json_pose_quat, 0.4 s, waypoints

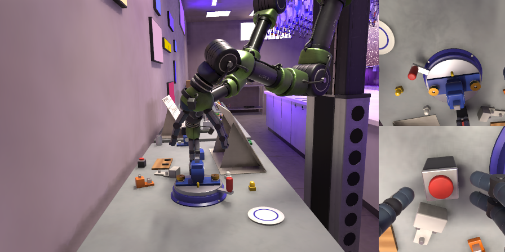R 531 -16 79, 0 0 -100, 19 98 0, 57, tips 0 -38 145, 12 37 147, -12 37 147. L 601 321 232, 0 0 -100, 86 -50 0, 126, tips 0 75 145, 12 -74 147, -12 -74 147. Base. Camera 797 1049 415, -23 -96 -18, -97 24 -4
{"right": {"position": [0.531, -0.016, 0.079], "rotation": [0.000, 0.094, 0.996, 0.000], "gripper": 0.057, "thumb": [0.000, -0.038, 0.145], "index": [0.012, 0.037, 0.147], "middle": [-0.012, 0.037, 0.147]}, "left": {"position": [0.601, 0.321, 0.232], "rotation": [0.000, -0.867, -0.498, 0.001], "gripper": 0.126, "thumb": [0.000, 0.075, 0.145], "index": [0.012, -0.074, 0.147], "middle": [-0.012, -0.074, 0.147]}, "base": [0.000, 0.000, 0.000]}

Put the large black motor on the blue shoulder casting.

{"right": {"position": [0.532, -0.016, 0.044], "rotation": [0.001, 0.091, 0.996, 0.003], "gripper": 0.058}, "left": {"position": [0.601, 0.320, 0.233]}}
